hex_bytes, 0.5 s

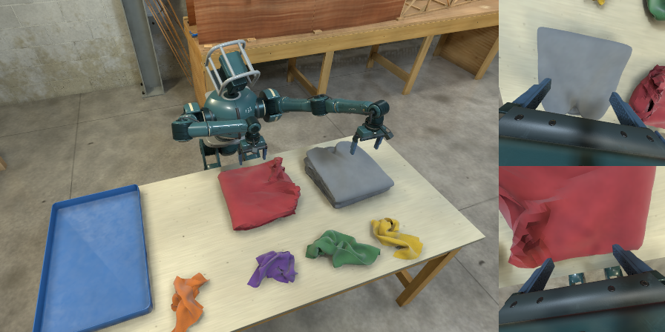R 16 1001 1066, 0 100 0, -95 0 -32, 110. L 511 876 1003, 0 100 0, -96 1 -29, 110. Base. Camera 1938, 0 70 71, 100 0 0

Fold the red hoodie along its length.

80080080080080080000C7AC9C186B810821A62002800800800
